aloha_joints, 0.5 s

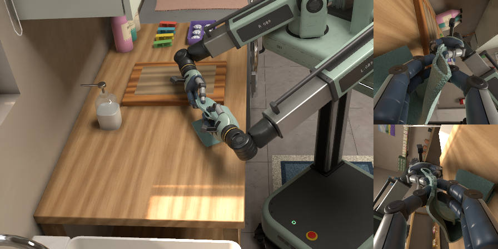R joints 39 65 77 77 -99 41, 506 -241 90, 42 89 -14, 28 -28 -92, 2, tips 0 -11 146, 12 7 148, -12 7 147. L joints -11 69 167 80 -90 47, 528 -176 90, -26 -95 -17, -40 -5 92, 3, tips 0 12 146, 12 -8 148, -12 -8 147. Torso joints 710. Camera 1302 800 1051, -45 -64 -62, -77 63 -9
[-0.200, 1.207, 0.167, 1.390, -1.577, 0.815, 0.02, 0.000, 0.012, 0.146, 0.012, -0.008, 0.148, -0.012, -0.008, 0.147, 0.684, 1.127, 0.077, 1.336, -1.722, 0.707, 0.01, 0.000, -0.011, 0.146, 0.012, 0.007, 0.148, -0.012, 0.007, 0.147, 0.710]

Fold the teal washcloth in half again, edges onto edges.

[-0.233, 1.248, 0.166, 1.171, -1.456, 1.035, 0.00, 0.000, 0.001, 0.142, 0.012, 0.002, 0.144, -0.012, 0.001, 0.143, 0.643, 1.168, 0.066, 1.144, -1.562, 0.902, 0.00, 0.000, 0.001, 0.141, 0.012, -0.003, 0.143, -0.012, -0.002, 0.143, 0.710]
